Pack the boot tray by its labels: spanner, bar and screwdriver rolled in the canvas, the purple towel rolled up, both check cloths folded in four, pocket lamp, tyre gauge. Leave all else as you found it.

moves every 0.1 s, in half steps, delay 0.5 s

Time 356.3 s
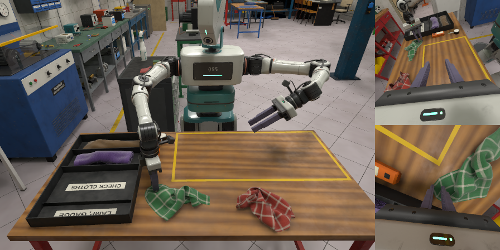C533 R463680415499600500532500405022e447602487 L564635455418557497502508600051e659599521

hold
hold
hold
R499508502500500500496
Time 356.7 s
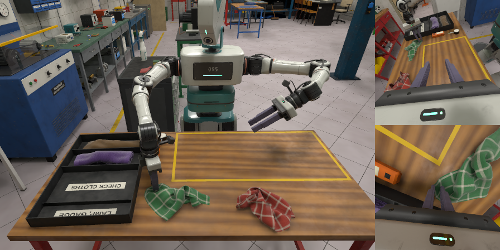C533 R463680416499600500532501405017e448602487 L564635455418557497502508600051e659599521

hold
hold
R499508502
R499508502502500501495
hold
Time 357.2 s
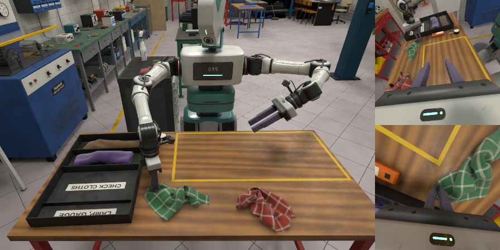C533 R463680416499600500532500405013e447602487 L564635455418557497502508600051e659599521

hold
hold
hold
hold
